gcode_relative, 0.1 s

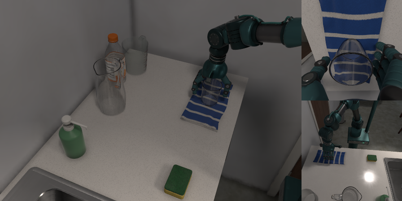R 508 -270 67, 0 0 -100, 100 0 0, 99, tips 0 -59 145, 35 58 147, 12 58 147, -12 57 147, -35 57 147. Camera 393 620 818, 29 -67 -69, -92 -40 0

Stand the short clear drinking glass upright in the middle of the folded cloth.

G91 G1 X0.0 Y0.0 Z7.8 A0.0 B0.0 C0.0 S99.1
